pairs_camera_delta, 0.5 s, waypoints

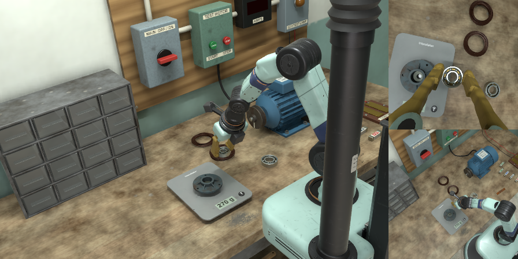R 83 53 1174, -14 57 81, 85 -35 39, 36. Camera 758, -11 -86 -50

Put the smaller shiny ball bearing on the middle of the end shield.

position x=-50 y=+67 z=-28 rotation rx=-1.6 ry=-8.1 rz=-4.5 grip=-9
